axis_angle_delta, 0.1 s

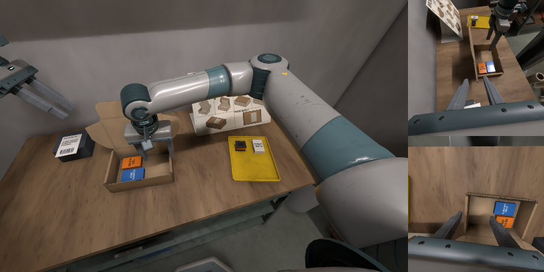R 527 56 979, 14 -1 -99, 10 100 1, 83. L 663 320 1130, -10 -54 -84, -99 5 9, 44. Base. Head -14 46. Camera 135 -17 1461, 67 -17 -72, -24 -97 0

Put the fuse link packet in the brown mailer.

right position: 0.3 -7.5 -0.1; rotation: -0.26 0.10 -0.96 1.8; gripper: 7.8
left position: 0.0 0.0 0.0
base: 0.0 0.0 0.0
head: -0.1 -0.1
